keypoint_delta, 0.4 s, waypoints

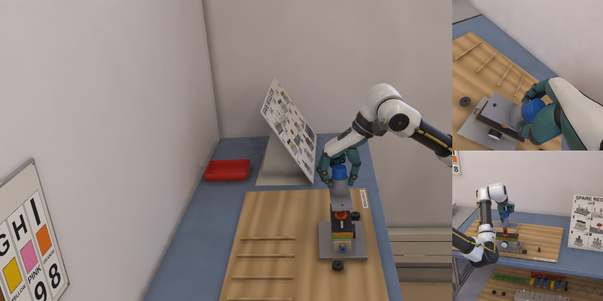R 218 586 1128, 0 100 0, -98 0 19, 33, tips 15 24 124, 25 72 125, 7 74 125, -10 43 56, -22 41 51. Base. Camera 776, -4 39 92, 99 12 0

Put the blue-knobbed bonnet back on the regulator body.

R500514502486499502515500498t504525492i497487497m499487496r500500500l501500500 B500500500
